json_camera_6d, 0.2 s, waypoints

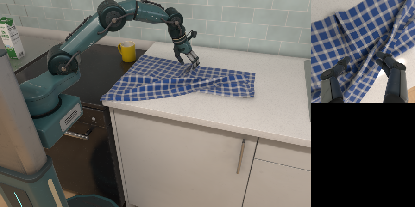R 140 -168 1178, 34 66 67, 69 31 -65, 56, tips 0 -36 122, 10 35 123, -10 34 123. Camera 699, -4 -81 -58
{"arm": {"position": [0.140, -0.168, 1.178], "rotation": [0.640, -0.685, 0.348, 0.689, 0.312, -0.654], "gripper": 0.056, "thumb": [0.000, -0.036, 0.122], "index": [0.010, 0.035, 0.123], "middle": [-0.010, 0.034, 0.123]}}

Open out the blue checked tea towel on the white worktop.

{"arm": {"position": [0.180, -0.174, 1.187], "rotation": [0.723, -0.656, 0.219, 0.569, 0.385, -0.726], "gripper": 0.056, "thumb": [0.000, -0.036, 0.122], "index": [0.010, 0.035, 0.123], "middle": [-0.010, 0.035, 0.123]}}
